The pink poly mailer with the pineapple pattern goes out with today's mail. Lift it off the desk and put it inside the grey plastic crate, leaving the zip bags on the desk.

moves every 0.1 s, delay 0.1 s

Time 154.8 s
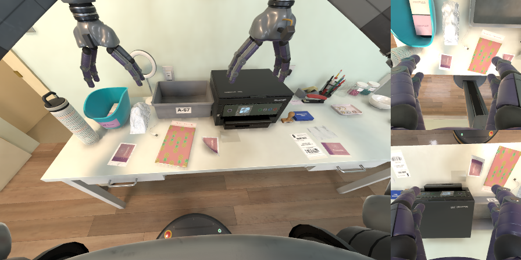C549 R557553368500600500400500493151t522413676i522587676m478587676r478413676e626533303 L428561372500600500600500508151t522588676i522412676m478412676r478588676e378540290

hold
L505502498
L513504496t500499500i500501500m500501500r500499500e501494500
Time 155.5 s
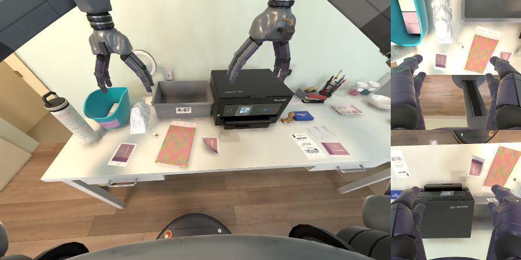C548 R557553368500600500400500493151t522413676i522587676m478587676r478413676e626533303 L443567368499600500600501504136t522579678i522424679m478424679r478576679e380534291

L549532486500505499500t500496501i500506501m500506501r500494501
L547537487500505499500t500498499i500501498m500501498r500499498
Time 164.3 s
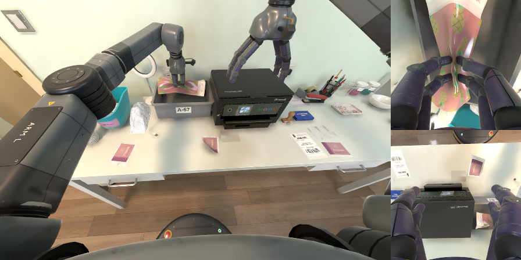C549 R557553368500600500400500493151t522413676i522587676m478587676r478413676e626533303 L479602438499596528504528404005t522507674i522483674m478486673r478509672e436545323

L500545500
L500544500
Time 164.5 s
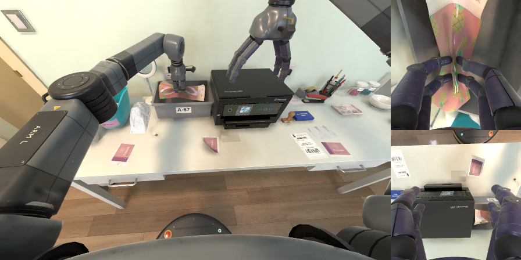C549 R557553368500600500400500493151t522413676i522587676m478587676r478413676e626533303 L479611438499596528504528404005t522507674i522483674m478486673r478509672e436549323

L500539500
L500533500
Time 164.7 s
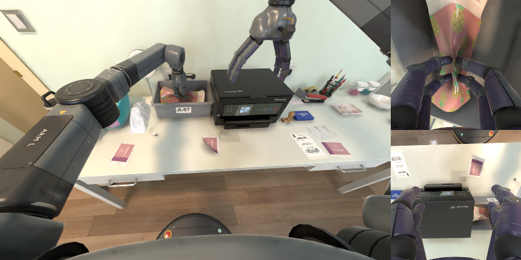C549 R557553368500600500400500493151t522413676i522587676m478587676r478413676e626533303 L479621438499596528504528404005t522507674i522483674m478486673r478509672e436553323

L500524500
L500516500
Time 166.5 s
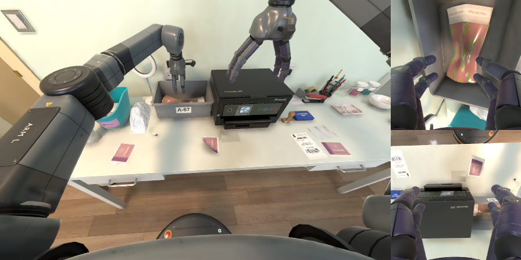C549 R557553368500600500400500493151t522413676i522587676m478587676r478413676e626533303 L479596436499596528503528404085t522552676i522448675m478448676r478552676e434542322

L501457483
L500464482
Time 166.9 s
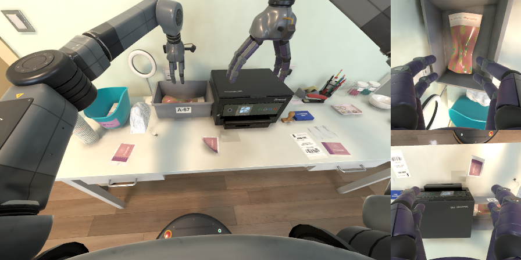C548 R557553368500600500400500493151t522413676i522587676m478587676r478413676e626533303 L480581430499596529503529404085t522552676i522448675m478448676r478552676e429536321

L500492495
hold
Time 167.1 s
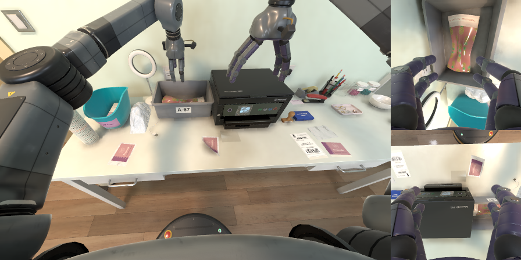C549 R557553368500600500400500493151t522413676i522587676m478587676r478413676e626533303 L480578428499596528503528404085t522552676i522448675m478448676r478552676e427534320

hold
hold
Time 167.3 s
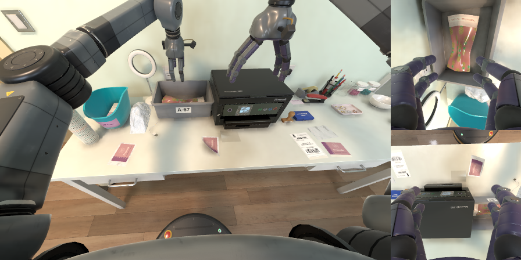C549 R557553368500600500400500493151t522413676i522587676m478587676r478413676e626533303 L480578428499596528503528404085t522552676i522448675m478448676r478552676e427534320

hold
hold
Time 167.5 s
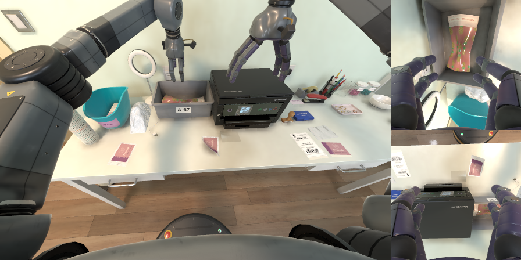C549 R557553368500600500400500493151t522413676i522587676m478587676r478413676e626533303 L480578428499596528503528404085t522552676i522448675m478448676r478552676e427534320

hold
hold
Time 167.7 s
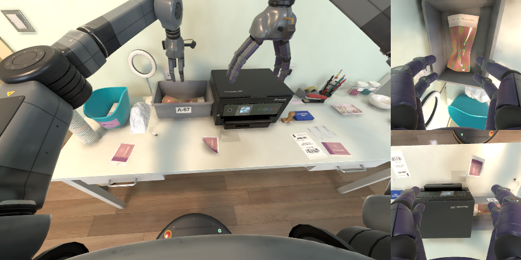C549 R557553368500600500400500493151t522413676i522587676m478587676r478413676e626533303 L480578428499596528503528404085t522552676i522448675m478448676r478552676e427534320

hold
hold
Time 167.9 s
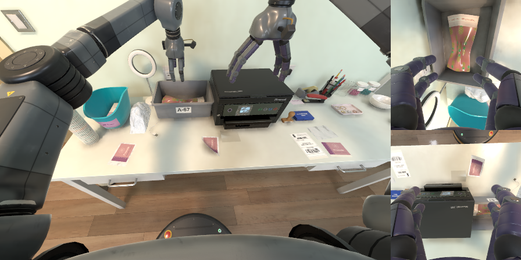C549 R557553368500600500400500493151t522413676i522587676m478587676r478413676e626533303 L480578428499596528503528404085t522552676i522448675m478448676r478552676e427534320

hold
hold
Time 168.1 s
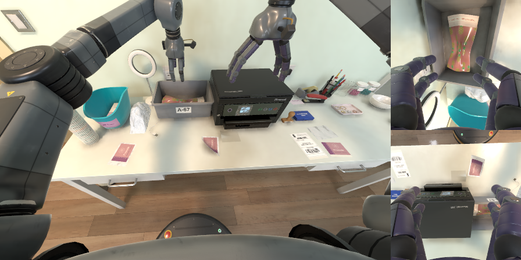C549 R557553368500600500400500493151t522413676i522587676m478587676r478413676e626533303 L480578428499596528503528404085t522552676i522448675m478448676r478552676e427534320

done
